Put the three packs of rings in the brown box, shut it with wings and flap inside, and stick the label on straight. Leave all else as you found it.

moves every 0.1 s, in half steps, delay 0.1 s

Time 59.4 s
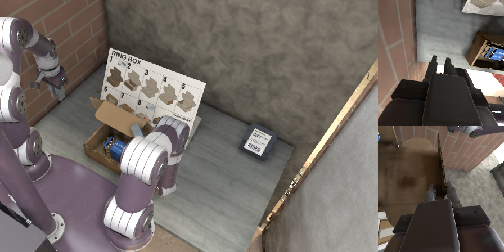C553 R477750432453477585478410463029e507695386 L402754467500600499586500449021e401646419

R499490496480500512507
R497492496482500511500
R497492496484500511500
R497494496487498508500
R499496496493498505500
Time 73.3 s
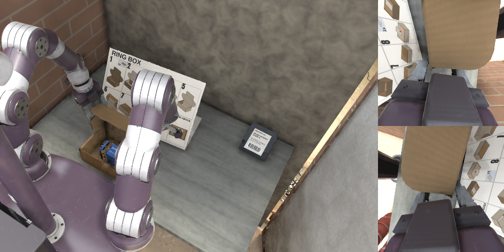C553 R482760429463590522508480598066e494648381 L441761452529594483429510431059e412652421

R494496499506490499500 L503496493502510498500
R498498498502496500500
L502498498500500500500
hold
hold
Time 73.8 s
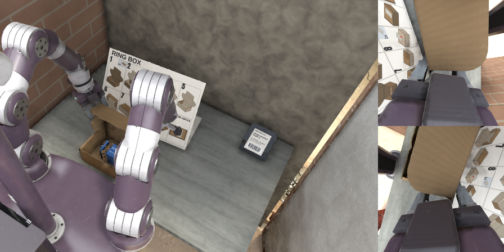C553 R481760429463590522501476597066e494648381 L442761451529594482424512436059e412652421

R500500498502500500491 L498500498500500500491
R501500496504500499500 L494500499502498500500
R499502494506500499500 L493502495
R494504489508500497497 L494504491502500498500
R492504487508500497500 L494506487
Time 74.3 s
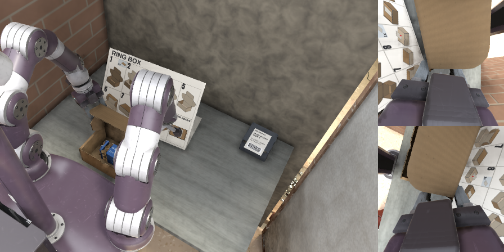C553 R481760428463590525500473596054e494648381 L441761451529594483425512435050e412652420

R494504487507500495500 L494506487
R494506489507500495500 L496508487502498500500
R494506487507500495500 L496508487
R492506487508500497500 L496508489502500498500
R492508487508500497500 L496510489
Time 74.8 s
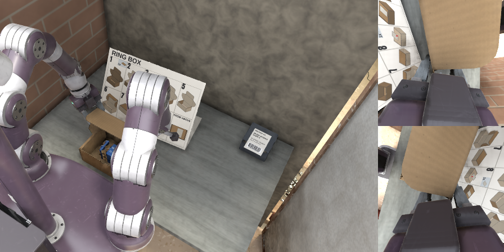C553 R479762426467589531499466594054e492647379 L439764448530594484425514435050e411652420

R492510487508500497500 L496510489502500500500
R492510487507500495500 L496510489502500500503
R494510487507500495500 L496510489502500500500
R494510487507500495500 L496510491502500500500
R494510487506500497500 L496510491
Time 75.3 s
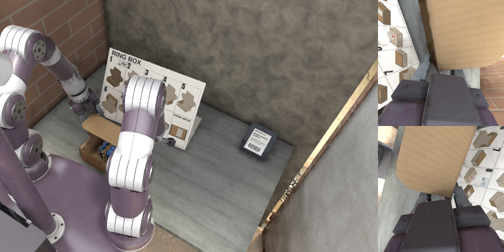C553 R478764423471588538498459591055e490648377 L438767446531594486425515436053e411653419

R496510487506500497500 L497510492502500498500
R496508491504498497500 L497506492
R499504492502498498500 L497504494
R499502496
hold
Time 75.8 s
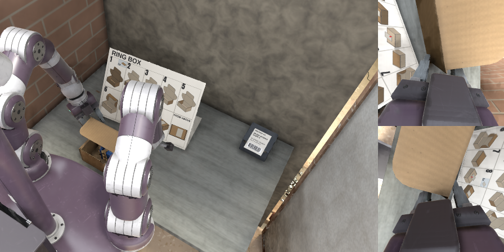C553 R477766421473587542496456589055e489650374 L438769445532594487425517436054e410654420

hold
R497502496 L501502496
R497502494502500498500 L501504494
R497504492506500497500e496504499 L499506494502500500500
R497508492506500497500 L499508494502500500503
R497510492506500497500 L499510492502498500500
